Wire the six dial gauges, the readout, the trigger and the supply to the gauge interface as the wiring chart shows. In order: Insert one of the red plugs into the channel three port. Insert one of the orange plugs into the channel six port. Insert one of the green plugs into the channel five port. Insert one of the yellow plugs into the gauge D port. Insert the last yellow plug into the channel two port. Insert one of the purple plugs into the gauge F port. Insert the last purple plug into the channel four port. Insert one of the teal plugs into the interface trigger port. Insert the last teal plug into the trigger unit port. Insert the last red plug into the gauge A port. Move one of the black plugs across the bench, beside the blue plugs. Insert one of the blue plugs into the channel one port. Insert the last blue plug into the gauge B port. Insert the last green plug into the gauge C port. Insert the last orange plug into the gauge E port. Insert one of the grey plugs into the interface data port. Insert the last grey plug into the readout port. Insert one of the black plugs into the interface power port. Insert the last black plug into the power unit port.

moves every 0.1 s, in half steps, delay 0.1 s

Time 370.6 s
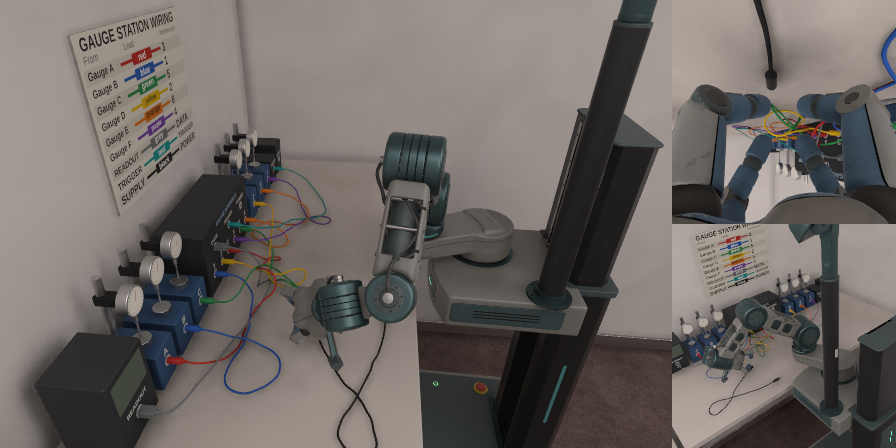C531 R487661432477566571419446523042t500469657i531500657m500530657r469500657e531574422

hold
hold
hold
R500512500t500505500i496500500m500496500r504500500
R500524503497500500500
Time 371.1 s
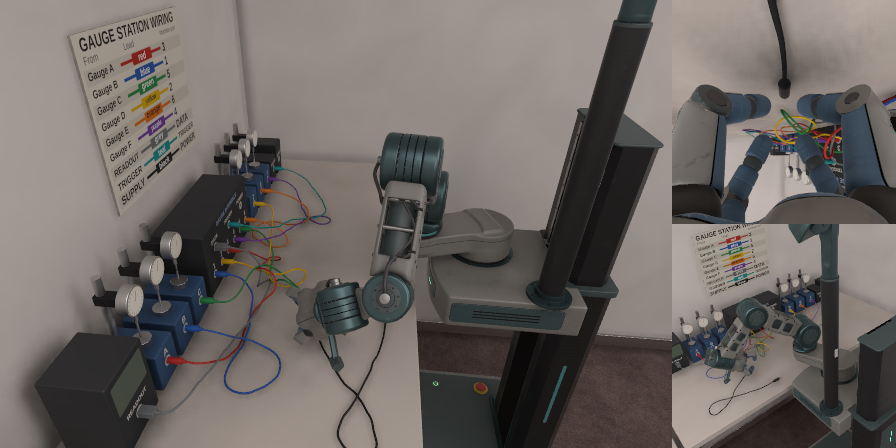C531 R489663433479567572419447525041t500470657i531500657m500530657r469500657e530575422

R499532504t500505500i496500500m500496500r504500500
R500534503t500503500i496500500m500496500r504500500
R500526500498500499500t500503499i496500499m500496499r504500499
R498516499t500509496i486500494m500484493r516500493
R497512500498500499500t500510495i484500492m500480490r520500490
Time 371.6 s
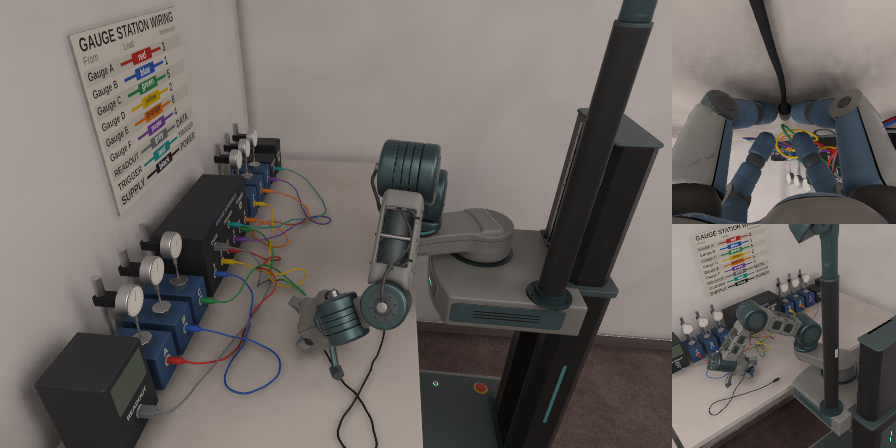C531 R489669433479567571419447526026t500479656i521500655m500525657r475500657e529577422

Rr517500492
Ri488500494m500492496r508500496
Rt500505498i490500495m500498499r502500499
Rt500504499i492500496m500500501r501500500
R497508500t500503499i493500497r500500501
R497510500m500501501r499500501
Rt500502500i495500498r499500501
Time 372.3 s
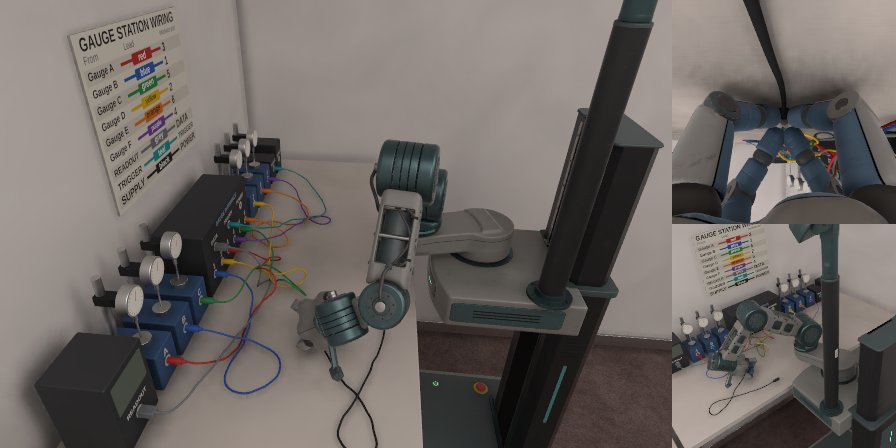C531 R489670433480568570419448527010t500483654i517500654m500512652r488500652e529578422

Rt500501501i496500499m500502501r498500501
Ri497500499m500503501r497500501
Rt500499501i498500500m500504502r496500502
Rm500503501r497500501
Rt500503499i493500497m500496498r504500498
Rt500505498i490500496m500493496r508500496
Ri490500495m500493496
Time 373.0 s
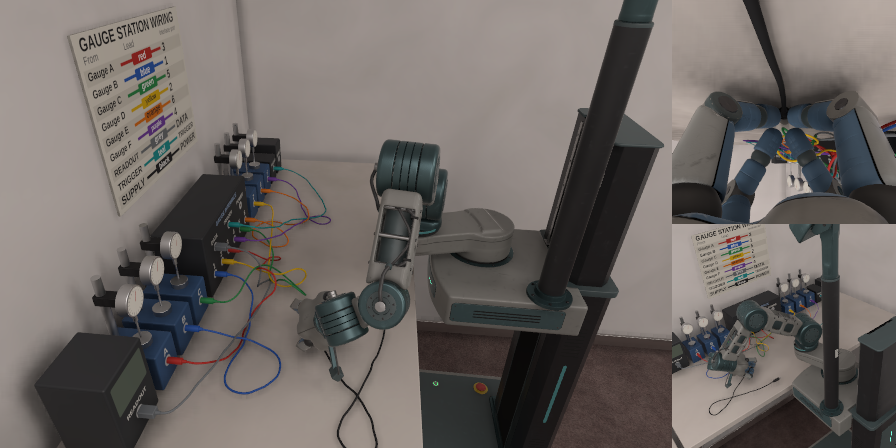C531 R489670433480568570419448527011t500483654i518500654m500514653r486500653e529578422

Rm500496498
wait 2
Rt500509496i484500492m500491495r509500495
R497506500t500510495i482500491m500490494r510500494
R497496500i482500490m500490494
R499484504
R502466517500502500500t500508496i485500492m500494496r506500496
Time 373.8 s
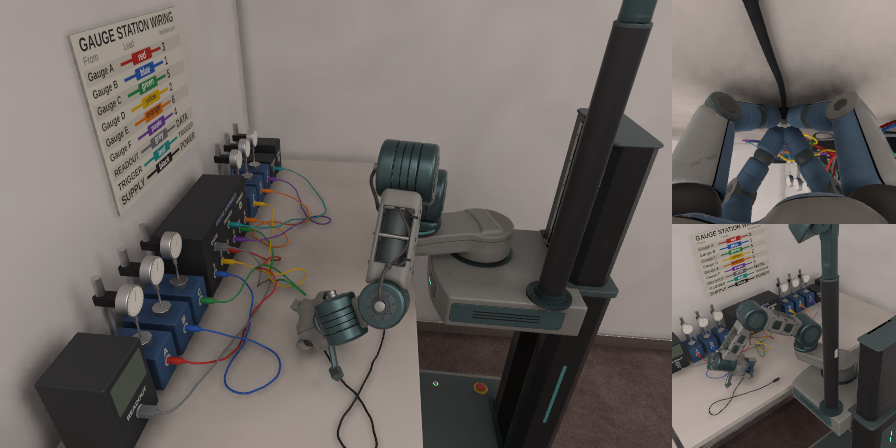C531 R488669434479568570418448526007t500483654i517500654m500510651r490500651e529577423

R504452532502506501500t500503499i493500497m500501501r499500501
R510446557502510501500t500501500i496500498m500504502r496500502
R515444582502512501500t500502499i494500497m500502501r498500501
R513446604500510500500t500505498i491500496m500498499r502500499
R509452614501504498500t500507496i489500494m500494497r506500497
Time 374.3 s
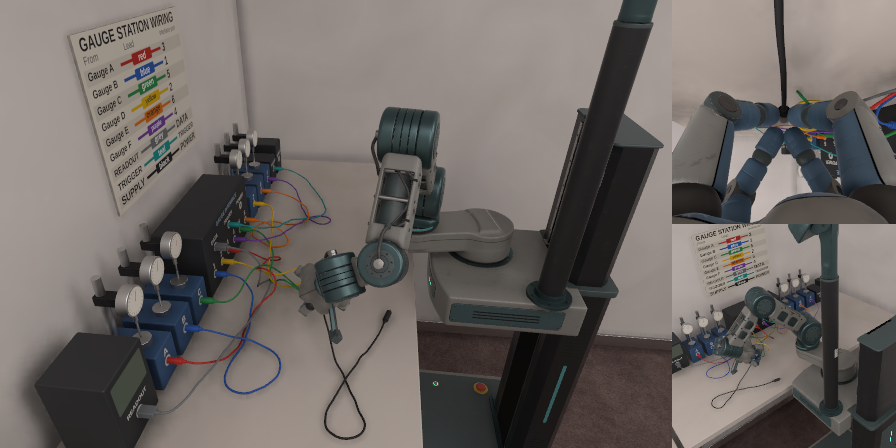C531 R491656448484568572421448532012t500481655i518500654m500513652r487500652e530567434

R501458618503492500500t500509495i486500492m500492495r508500495
R494462620503478500500t500510494i484500491m500491494r509500494
R490466622501470498500t500511494i482500490m500490494r510500493
R486472623500464500500
R479476620502460501500t500512494i482500490m500490494r510500494e543476639
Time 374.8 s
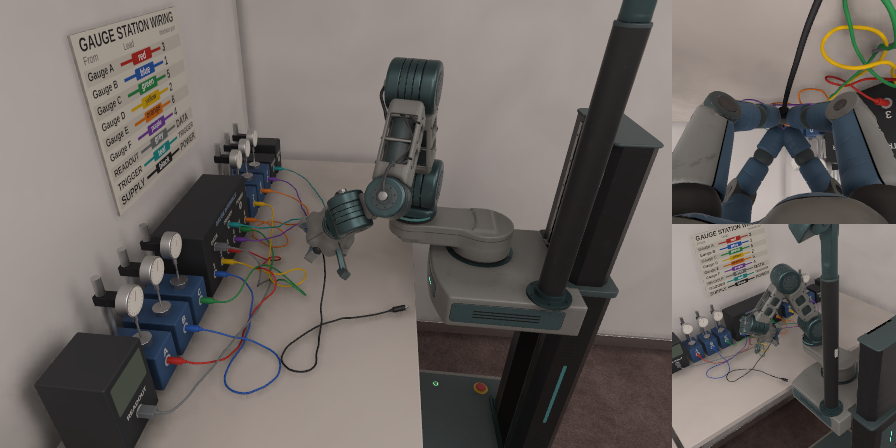C531 R489646480473568568417448518008t500483654i516500654m500510650r490500650e535554463

R474478613502456501500e550488637
R463486602500448500500e553488630
R451494587500442500500e559490617
R440502575500436500500e561496605
R436506571500432500500e563498594
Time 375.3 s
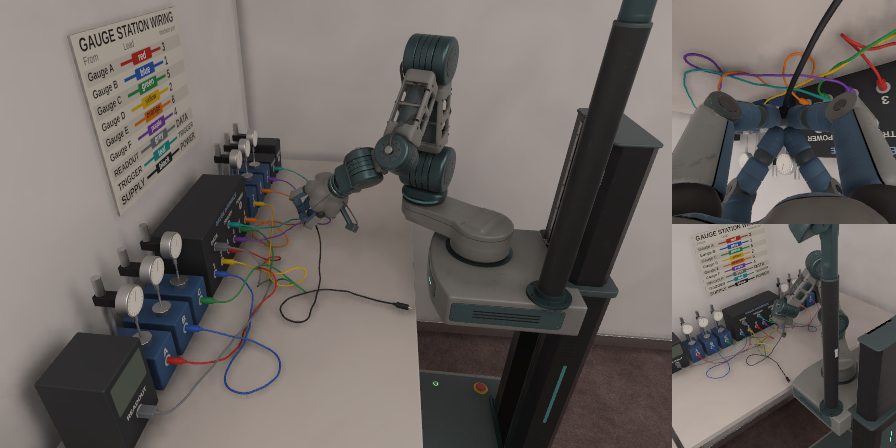C531 R478642506445568549417448479007t500483654i516500654m500509650r490500650e548549498

R426508564498434499500e550502575
R414508556496442499500e521506556
R406506544496454499500
R405506533498464499500
R420506522498478499500
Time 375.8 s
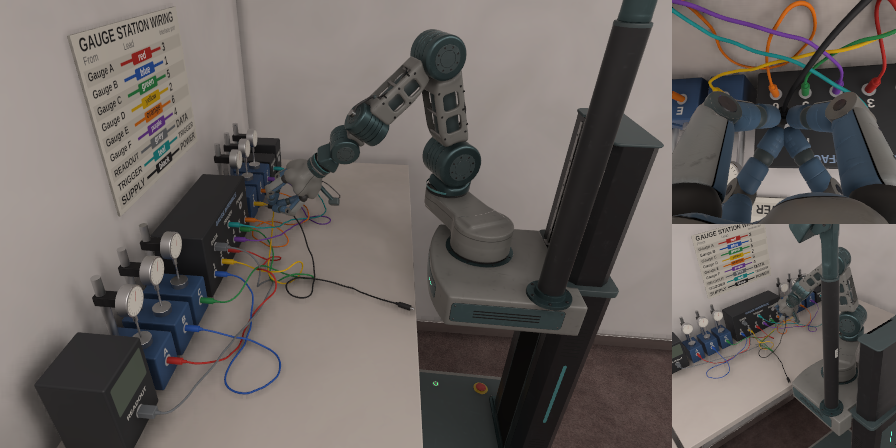C531 R457645520430569516437449442007t500483654i516500654m500509650r490500650e555550515

R440504513497488500500
R462502505
R479500501
R490500500t500510496i485500492m500493496r507500496
Rt500504499i493500497m500500501r500500501
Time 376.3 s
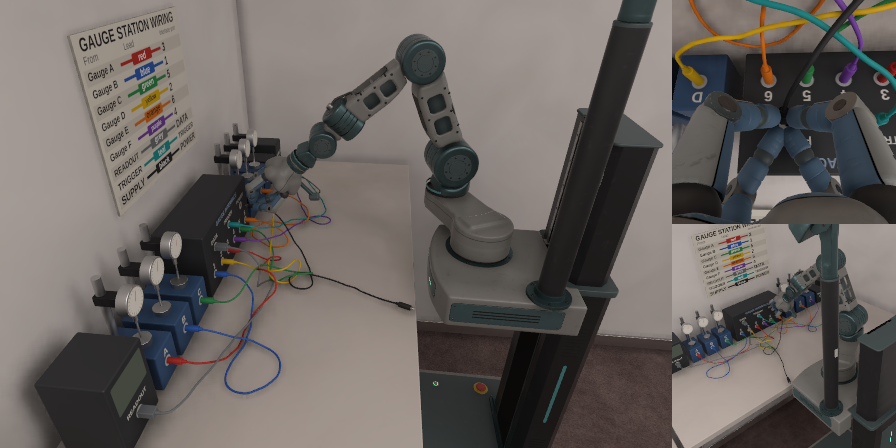C531 R445645522429570510441449437007t500483654i516500654m500509650r490500651e546553518

Rt500503499i496500498m500503502r497500502
R498500499t500503499
hold
R496498499500498500500t500504499i493500498m500499500r501500500
R496498499500496500500
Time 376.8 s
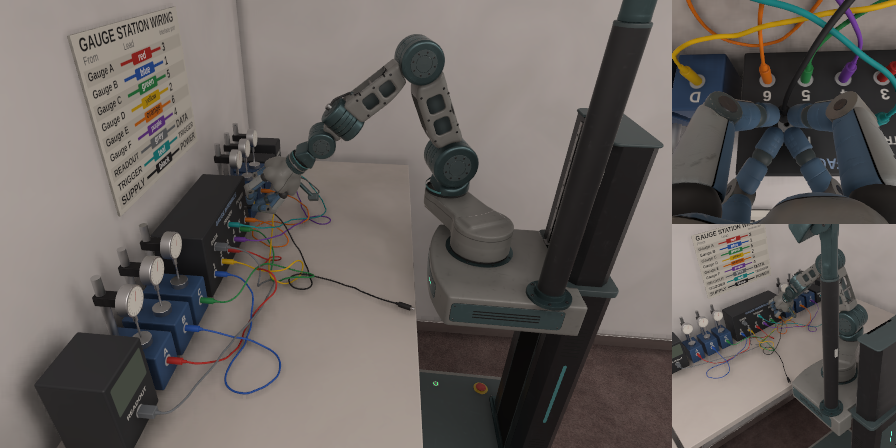C531 R444645522429570509442449437012t500481656i518500655m500512652r487500653e546553518

R494498498500496500500
R493498496500496500500t500506498i493500497m500498500r502500500
R491498498500496500500
R492498501
R490500502
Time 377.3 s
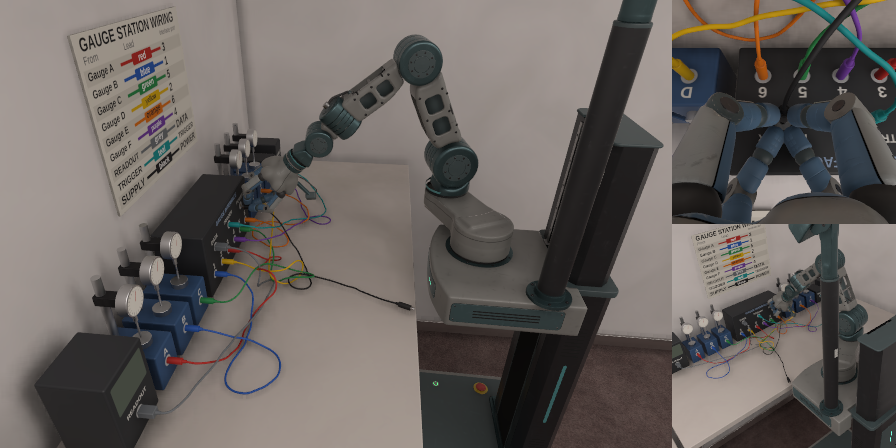C531 R442645522429570507444449435010t500482656i517500655m500512653r488500653e545554519

R490500500
Rt500507497i491500495m500497498r503500498
Rt500508496i488500494m500495497r506500497
Rt500510495i486500492m500492495r508500495
Rt500511494i484500491m500490494r510500494
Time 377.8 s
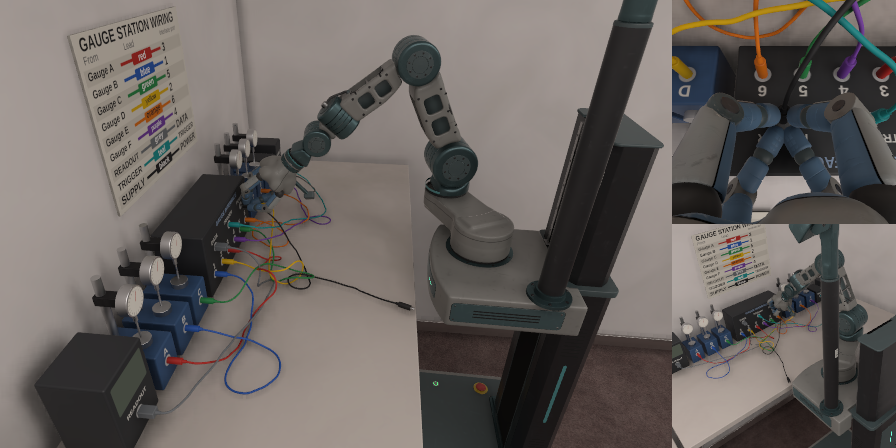C531 R442645522429570507444449435008t500483656i517500655m500510652r489500653e544554519

Rt500514493i480500489m500487492r513500492
R493498502t500514493i479500488m500486492r514500492
Rm500487492
R490498502t500514493r513500492
hold
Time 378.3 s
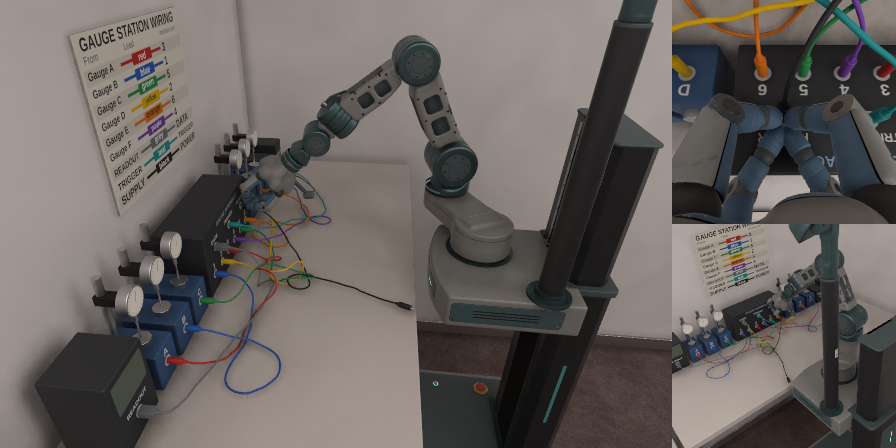C531 R441645522429570507444449435005t500485655i514500654m500509652r490500652e544554519

R493496502
hold
R493498502
hold
hold
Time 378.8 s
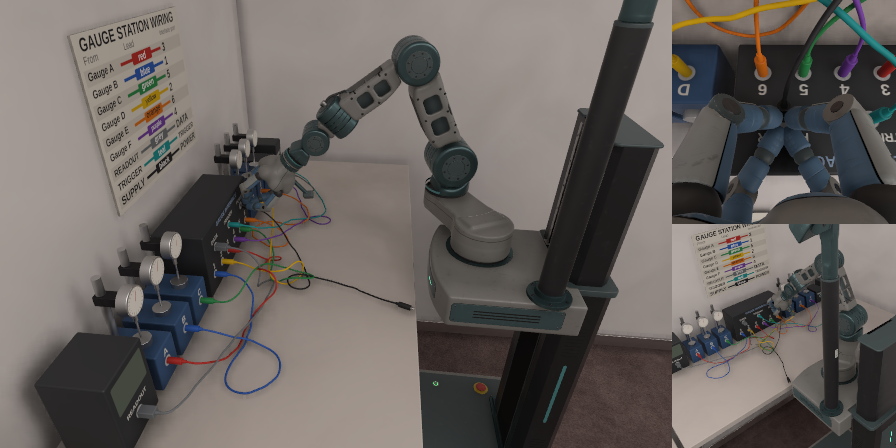C531 R441645522429570507443449435005t500485655i514500654m500509652r490500652e543554519

R493496502
hold
R493494502
R493494502
hold
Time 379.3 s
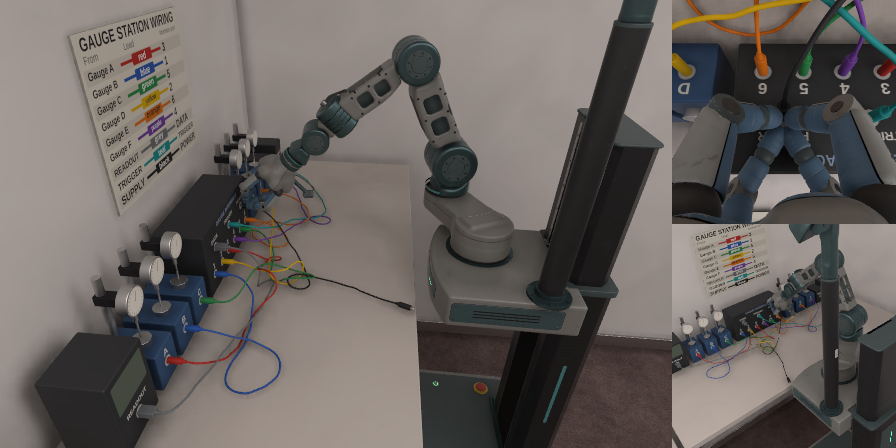C531 R441644522429570507444449435005t500485655i514500654m500509652r490500652e544554519

hold
R494496501
R494494501
R494494501
R497500500t500509495m500486492r514500491
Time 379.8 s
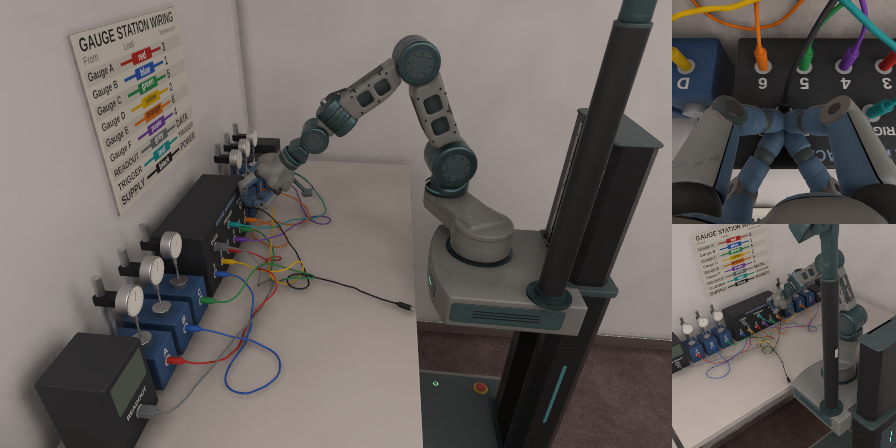C531 R440643522429570507444449435001t500489653i510500652m500509652r490500652e544554519

hold
Rt500496504i505500505m500506505r495500505
Rm500505505
Rt500498503i503500504
Rt500502501i499500502m500500502r500500502
Rt500506498i491500496m500493497r507500497
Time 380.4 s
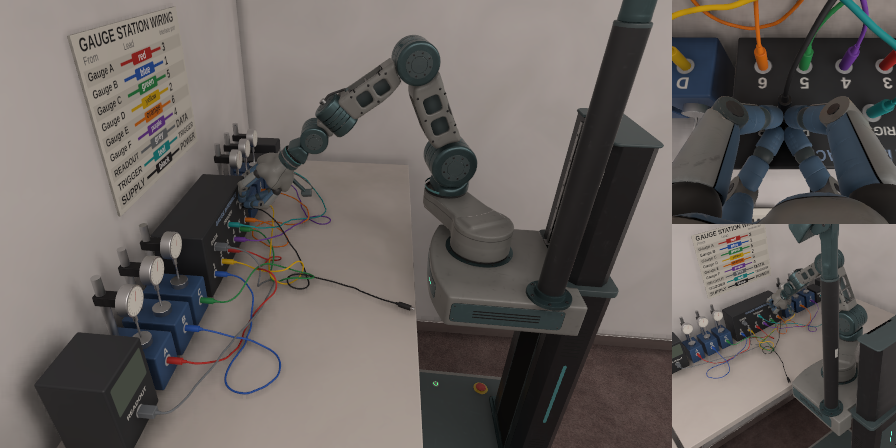C531 R440643522429570507444449435008t500486657i515500657m500513656r487500656e544554519

R497500500t500510494i484500491m500486492r514500492
R497498500t500505496i490500493m500491494r509500494
Rt500496500i502500499m500502499r498500499
R501498498t500488502i511500502m500512502r488500502
Rt500488502i512500502m500513502r487500502
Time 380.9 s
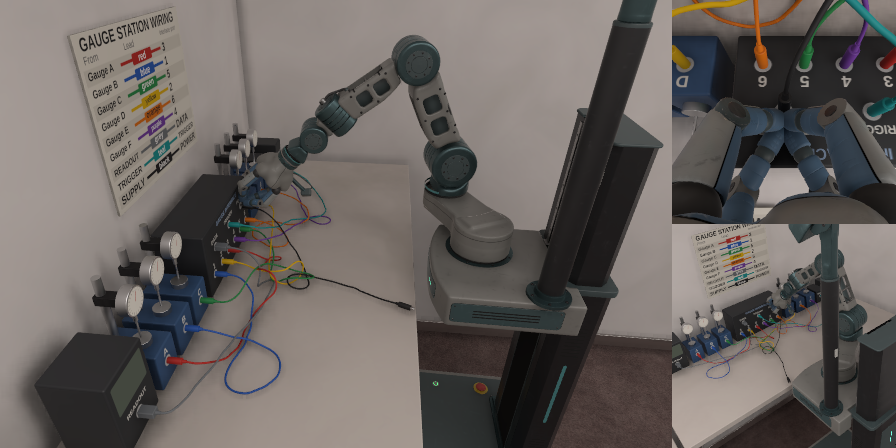C531 R440643522429570507444449435004t500488655i511500655m500511655r489500655e544554519

Ri510500502m500511503r489500503
R500498500m500510503r490500503
R506504499502500507500m500509503r490500503
R511510499503502513500m500509503r490500503
R517514498501502514500m500508503r491500503
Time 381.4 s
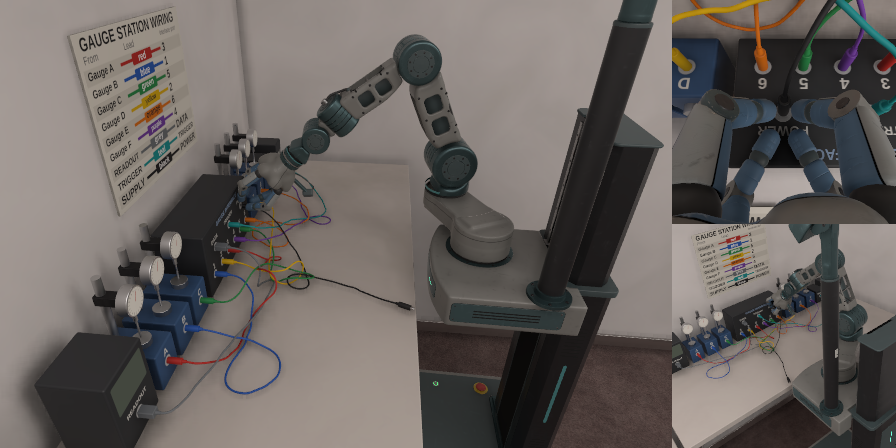C531 R442644522427568508445448435027t500476657i523500657m500523657r477500657e545554518

R518516497503500513500m500503501r496500501
R514514499501500508500m500498500r502500500
R506510499m500496499r504500499
Rr504500499
R500502500
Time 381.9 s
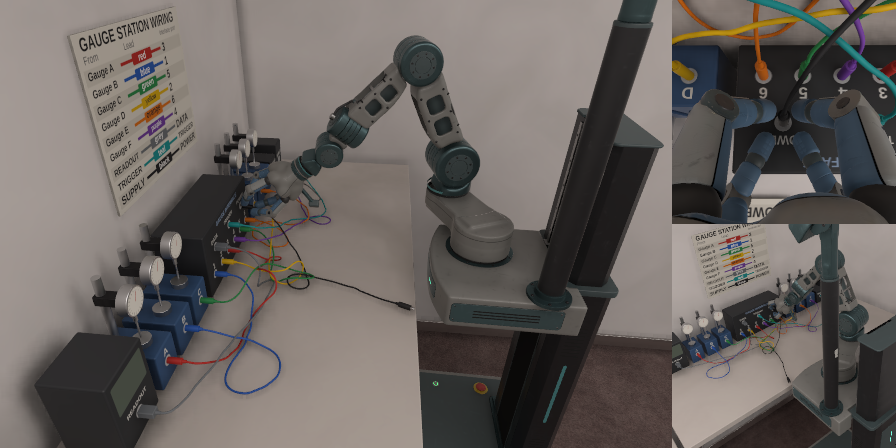C531 R444647521422562509449444435030t500476657i524500657m500525658r474500658e545554518

hold
Rr501500500
Rt500503500i496500500m500496500r504500500
R500502500t500507500i493500500m500493500r507500500
R500504500t500504498i493500497m500493497r506500497
Rt500505500i495500500m500494500r505500500
Rt500504500i496500500m500495500r504500500
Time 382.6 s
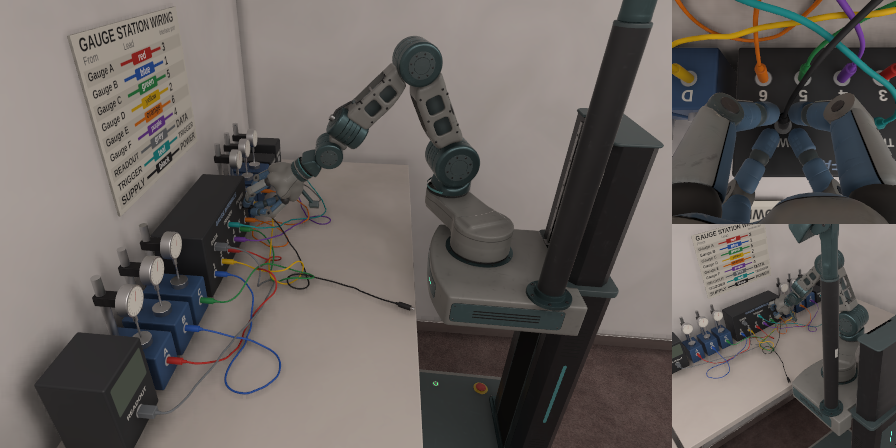C531 R444647521422562508449444435017t500482656i517500656m500518657r482500656e544554518

Rt500502501m500497501r502500501
Rt500499500i501500500m500497500r504500500
Rt500502499i496500498m500496498r503500498
Rt500507497i489500495m500490495r510500495
Rt500512494i482500491m500485491r515500491
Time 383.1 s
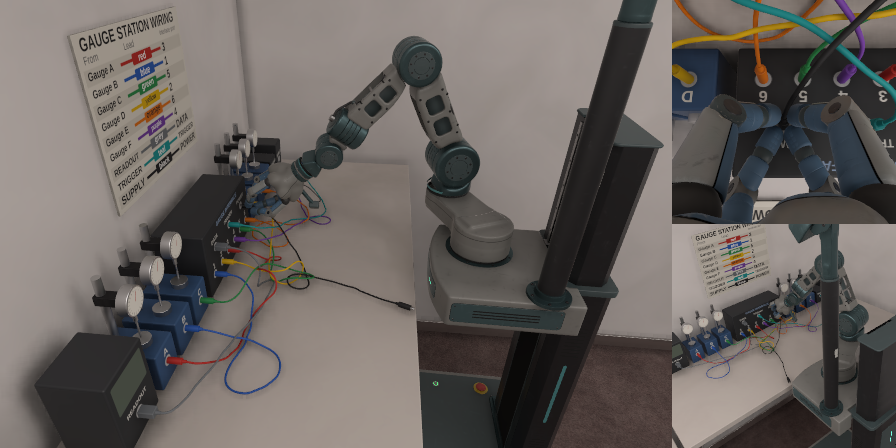C531 R444647521422562508449444435009t500484657i516500657m500512656r486500656e544554518

Rt500511494i482500490m500485491r514500492
Rt500507497i489500494m500492495r507500496
Rt500507497i488500494m500491495r508500496
R497500500t500510495i484500491m500487492r512500493
R494500501i483500491m500486492r513500493
R489500501t500512494i482500490m500485491r514500492
R486500501t500513493i479500487m500483489r516500490
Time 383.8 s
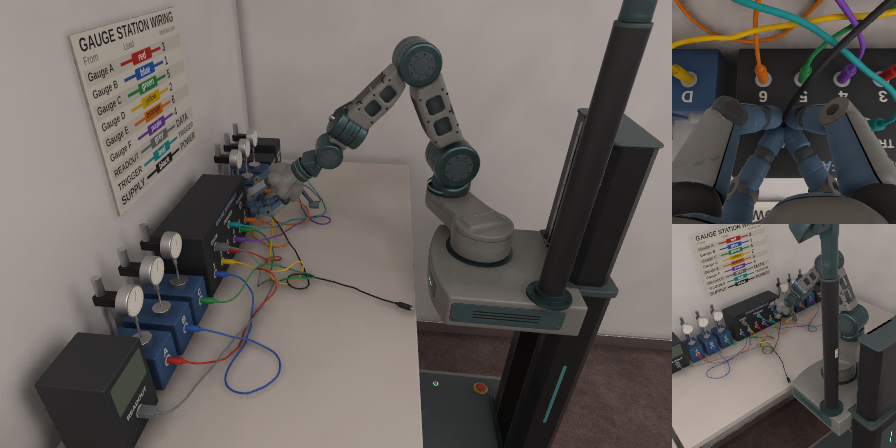C531 R444647521422562508449444435005t500486656i514500656m500510655r490500654e544555518

R482500503502500501500t500515492i477500486m500481488r518500489
R479500503t500515491i476500484m500480486r519500487
R476500504i476500485m500480487
R475500502
R475498502
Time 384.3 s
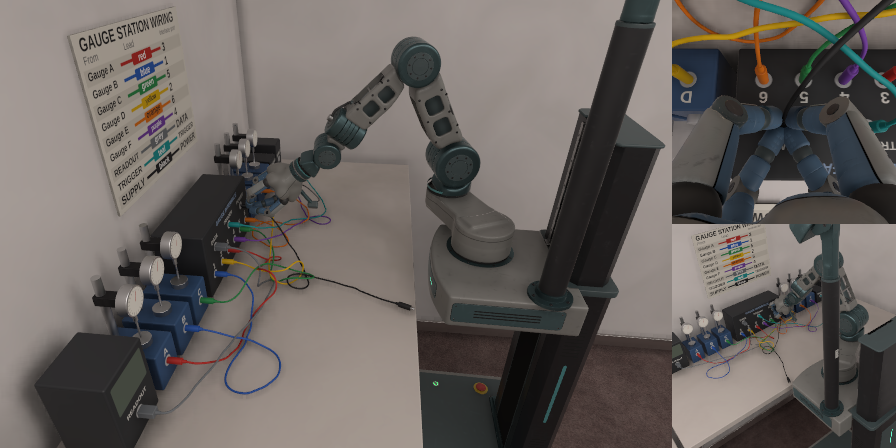C531 R444648522423563509448445434004t500486656i513500656m500509654r490500654e543555518

hold
hold
R475498502
R475496502
R473496504
R475498502
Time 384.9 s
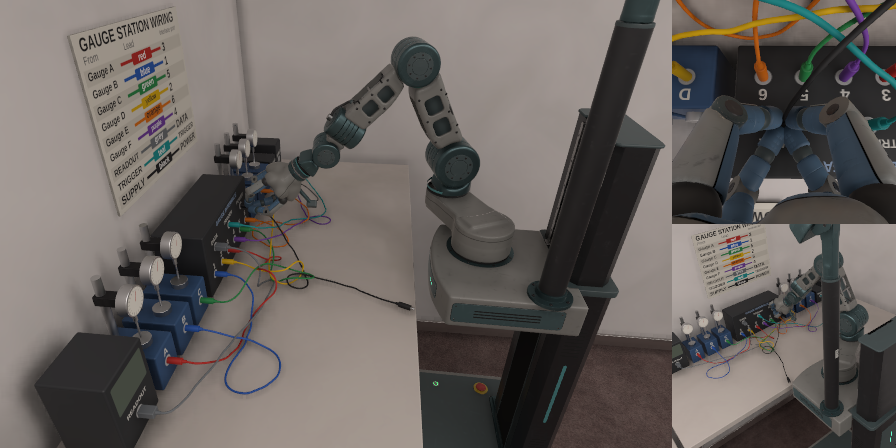C531 R443647522423563509448445434004t500486656i513500656m500509654r490500654e543555518

hold
R475500502
R475500502
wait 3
Re479496493
Re473490488
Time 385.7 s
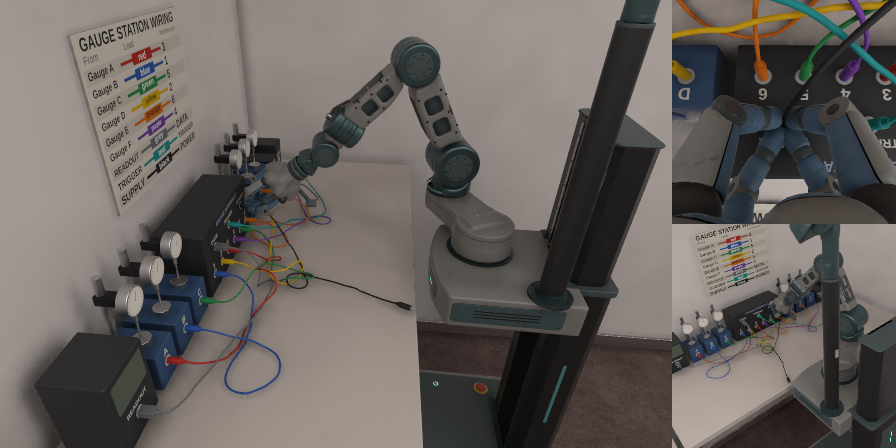C531 R443647522423563509448445434004t500486655i513500656m500509654r490500654e542554517

Re475490487
Re473494485
Re474494484
Re476494482
Re476496482
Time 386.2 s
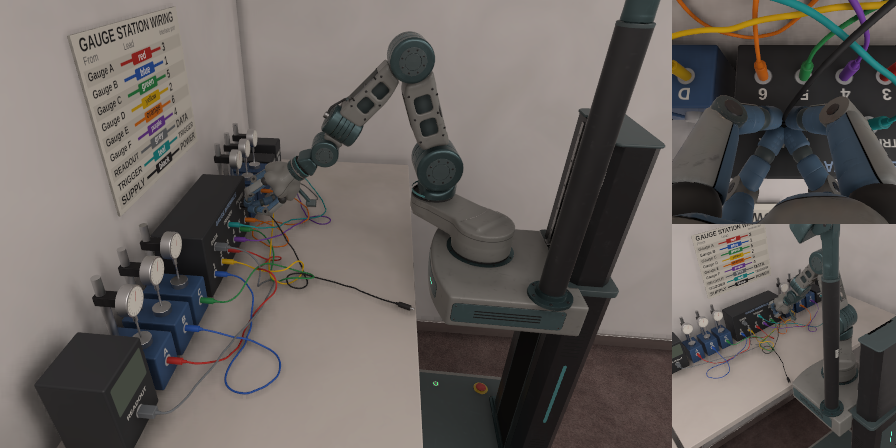C531 R443647522423563509448445434004t500486655i513500656m500509654r490500654e539551514

Re477498481
Re478498479
Re477500478
Re475500480
Re475500480
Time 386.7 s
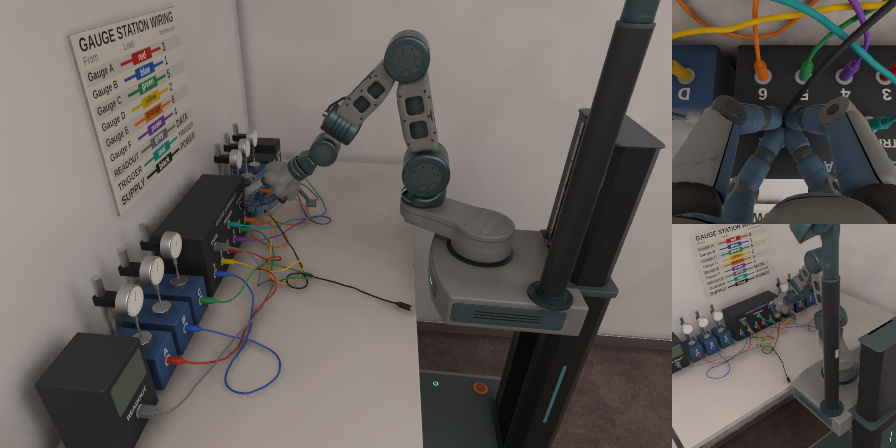C531 R443647522423563509448445434004t500486655i513500656m500509654r490500654e537550510

Re475502480
Re478502479
Re475502480
Re475502480
Re477504481
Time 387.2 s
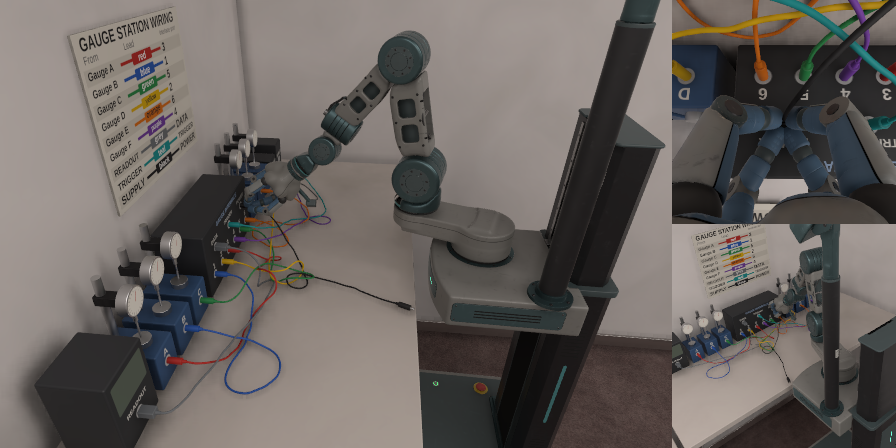C531 R443647522423563509448445434004t500486655i513500656m500509654r490500654e535550504

Re477504481
Re476504482
Re476506482
Re476506482
Re478508482
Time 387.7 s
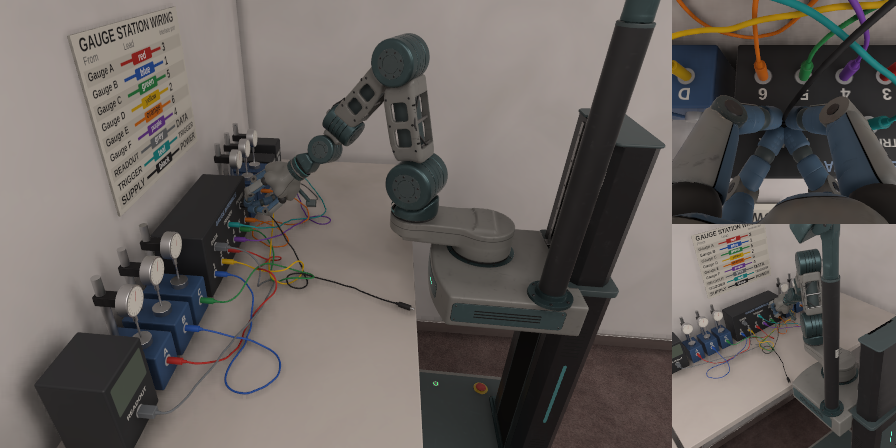C531 R443647522423563509448445434004t500486655i513500656m500509654r490500654e531550497

Re480508483
Re480510483
Re482510485
Re484512484
Rt500515492r519500488
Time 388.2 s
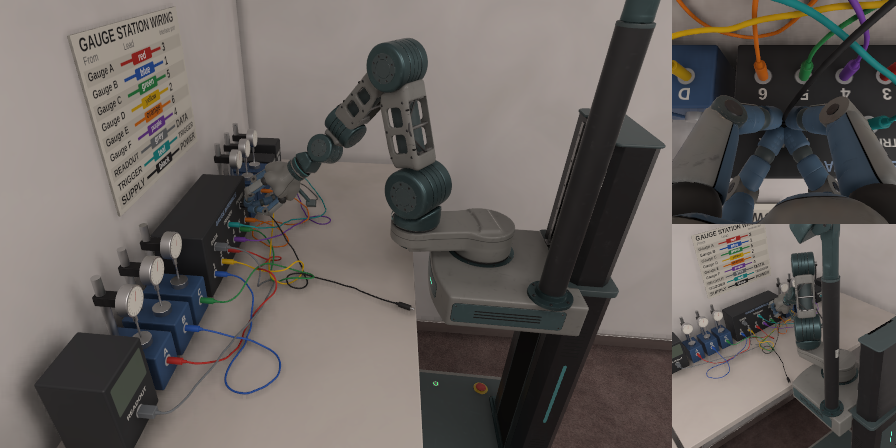C531 R442647522423563508448445435004t500486655i513500656m500509654r490500654e530552492

R480500502t500510495i483500490m500487492r512500493e489510491
R483502502t500498499i499500497m500503499r497500499
R490502500t500489502i511500501m500515503r485500503
R497502500t500488502i513500502m500516503r484500504
R504502498t500489502i513500503m500513503
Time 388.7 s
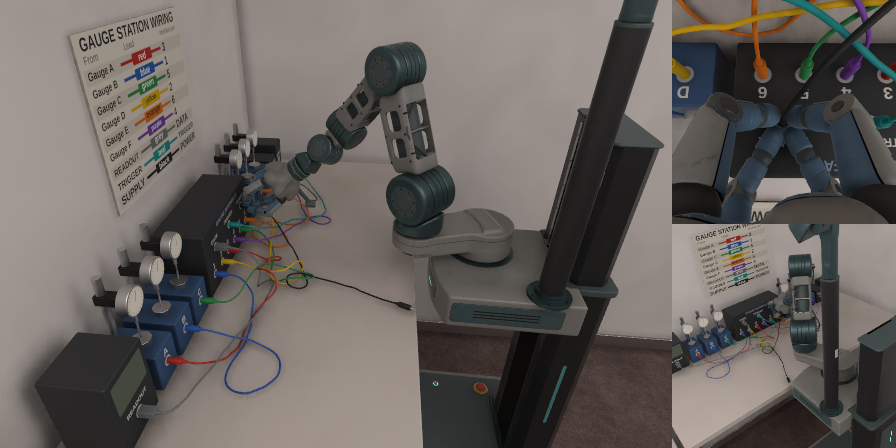C531 R442647522422562509449445434023t500477657i521500656m500520656r480500656e529552491

R510502498t500495501i507500502
R508498499t500499500i502500500
R507492501t500501500r499500500
R515480497500502500500i499500500
R526468493500504500500t500501500
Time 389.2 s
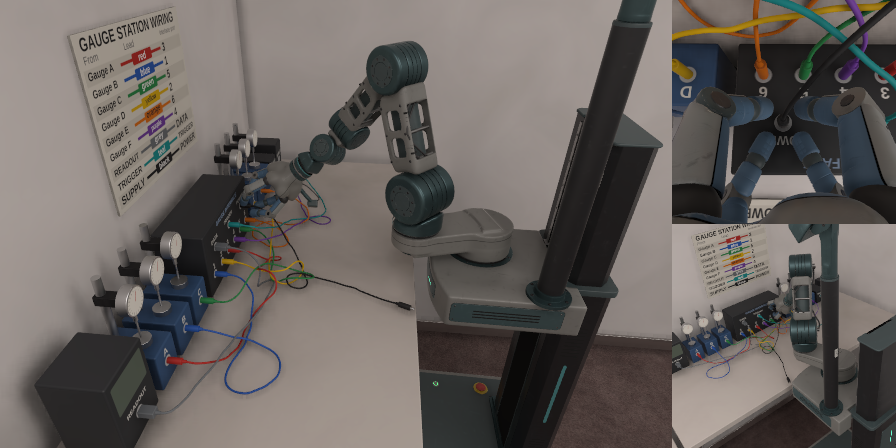C531 R444645521422562509449445434033t500473657i527500657m500526657r474500658e532551489

R540466486498514499500
R549474476498528496500e549490400
R553490461494544482500e551494373
R554502451489558470500e549496382
R553506455484570463500
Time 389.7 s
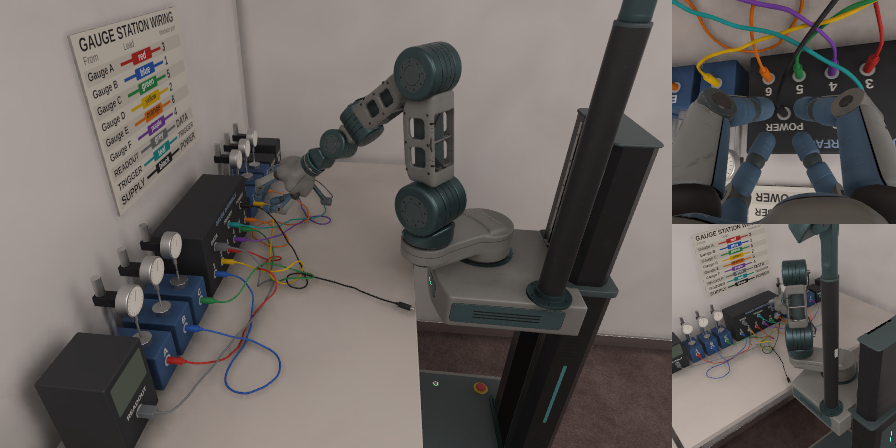C531 R458641514435571528426449456033t500474657i526500658m500526657r474500658e544549464

R550508461480574465500
R549508457485576477500
R551510454493574489500
R551510454498574496500
R550512456498574499500
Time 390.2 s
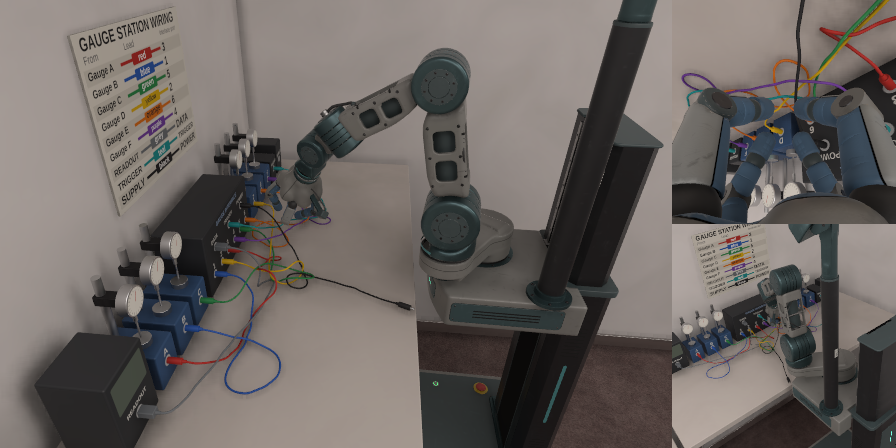C531 R473643504474584548410461519033t500474657i526500658m500526657r474500658e545550453

R550514456498574499500
R551512457500572497500
R551512457501572498500
R550512456500572500500
R553512455498574499500
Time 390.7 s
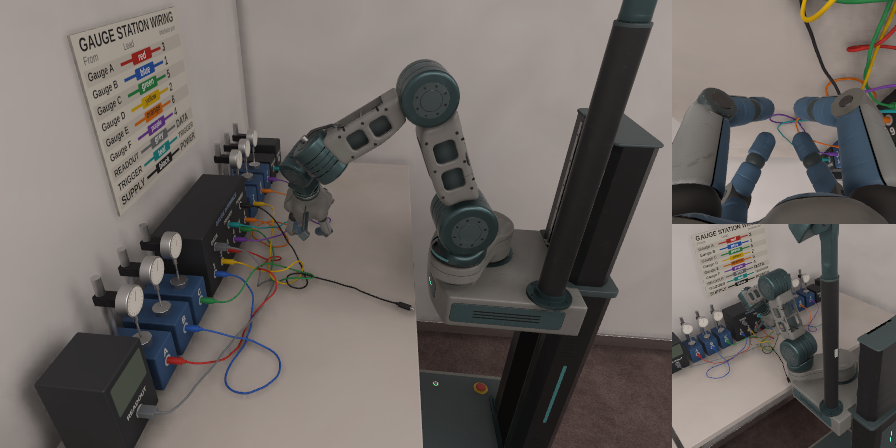C531 R486646494505584553436462567033t500474657i526500658m500526657r474500658e538553447

R553512455498574499500
R551514457500572500500
R551514457500572500500
R551512457497572500500
R551512457497572500500
